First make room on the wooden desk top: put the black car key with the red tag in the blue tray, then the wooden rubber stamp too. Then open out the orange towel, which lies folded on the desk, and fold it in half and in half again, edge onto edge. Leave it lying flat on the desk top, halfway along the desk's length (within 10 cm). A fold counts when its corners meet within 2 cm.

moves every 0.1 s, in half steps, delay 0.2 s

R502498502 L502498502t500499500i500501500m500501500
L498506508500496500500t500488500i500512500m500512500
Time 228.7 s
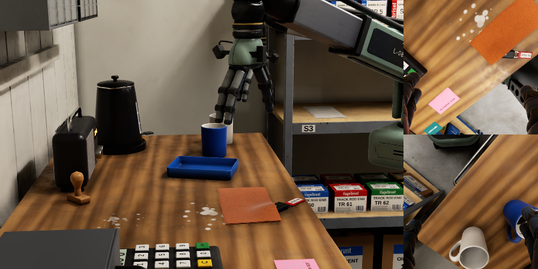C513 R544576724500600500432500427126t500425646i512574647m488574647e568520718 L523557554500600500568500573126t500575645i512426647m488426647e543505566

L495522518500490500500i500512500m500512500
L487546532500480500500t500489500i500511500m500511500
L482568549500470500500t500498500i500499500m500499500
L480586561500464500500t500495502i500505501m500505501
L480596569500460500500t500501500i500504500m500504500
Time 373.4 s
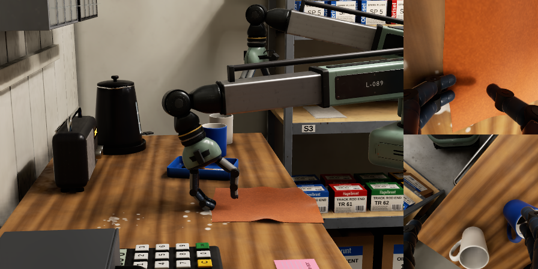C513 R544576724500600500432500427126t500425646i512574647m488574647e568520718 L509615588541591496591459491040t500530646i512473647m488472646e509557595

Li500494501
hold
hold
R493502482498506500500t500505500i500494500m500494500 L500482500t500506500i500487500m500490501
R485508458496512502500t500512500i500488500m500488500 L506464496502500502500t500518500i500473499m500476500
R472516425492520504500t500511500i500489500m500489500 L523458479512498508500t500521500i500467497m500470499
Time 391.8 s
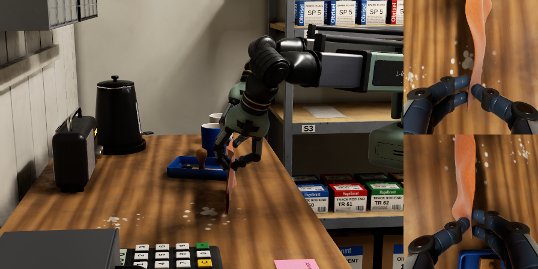C513 R518588620464588468407465507000t500491647i512508647m488508647e564536646 L514588568470588537593535493001t500509643i512491645m488491645e553537560

R434500496503500534500 L434500498503498534500
R438500498501500532500 L438498498503500532500
R448500498501500528500 L448498498503500528500
R460498499501500522500 L462498499501500522500
R478498501 L478498501
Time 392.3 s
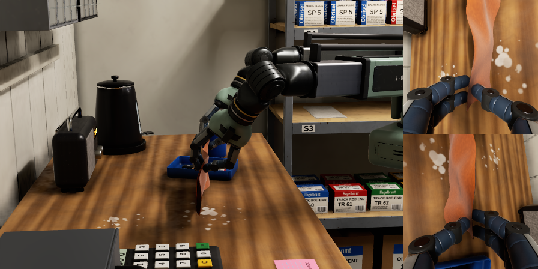C513 R503589619444577470418443506000t500491647i512508648m488508647e562541644 L499589567449577538582557494001t500509643i512491645m488491645e551542558

hold
hold
R500500502500500502500 L500498502
hold
R500498502
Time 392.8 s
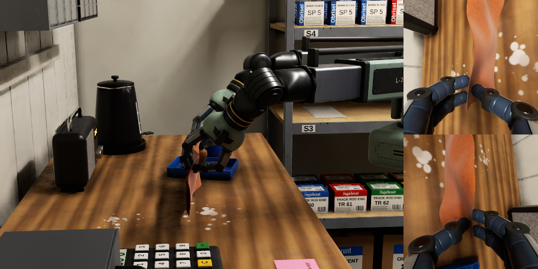C513 R499589619439573470422438506000t500491647i512508648m488508647e561544644 L495589566443573538578563494001t500509643i512491645m488491645e550544558

hold
hold
hold
hold
hold
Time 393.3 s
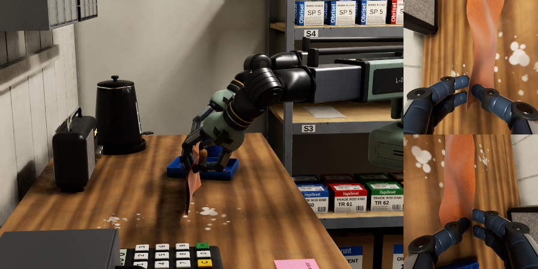C513 R499589619438573470423437506000t500491647i512508648m488508647e561544644 L495589566443573538578563494001t500509643i512491645m488491645e550544558

hold
hold
hold
hold
R512510502500500502500 L512508502500500504500
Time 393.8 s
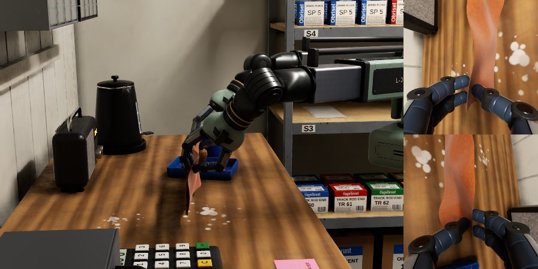C513 R499589619438573470423437506000t500491647i512508648m488508647e561544644 L495589566444573538578563494001t500509643i512491645m488491645e550544558

R526520501500500504500 L524520499500500506500
R540530499500500508500 L540530499500500510500
R550532498500500512500 L548532498500500512500
R554534496500500514500 L556534498500500514500
R558534496500500514500 L558532498502500514500
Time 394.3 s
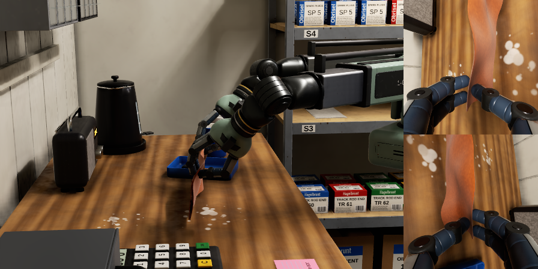C513 R503592619436571470424435506000t500491647i512508648m488508647e565547644 L499592566441571538575566494001t500509643i512491645m488491645e554548558

R558534496500500514500 L558532498500500512500
R558534498500500512500 L558532496500500512500
R556534498500500510500 L556534498500500510500
R554534498502500508500 L554534496500500508500
R552534496500500508500 L552534498500500506500
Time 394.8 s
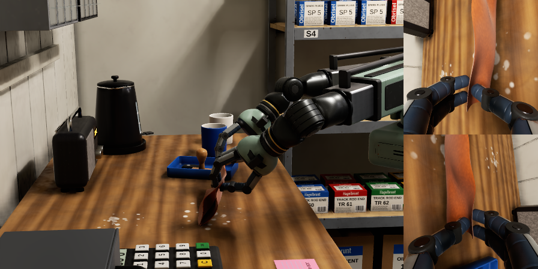C513 R515600618430565471431428506000t500491647i512508648m488508647e580557643 L511600565434565539568573495001t500509643i512491645m488491645e569557558

R550536498500500506500 L550536498500500506500
R550536498500500506500 L550534498500500506500
R550536498500500506500 L550534498
R546530499 L546530499500500504500
R540526499500500504500 L538526501
